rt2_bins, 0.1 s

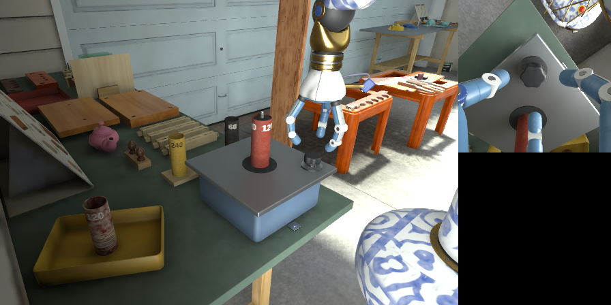R 393 19 72, -2 2 -100, -37 93 3, 63, tips 0 -40 146, 34 20 147, -34 20 147. Camera 39 538 357, 69 -55 -47, -62 -78 0

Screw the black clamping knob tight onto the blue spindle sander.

0 128 128 127 128 128 129 141 128 128 128 128 128 128 128 128 128
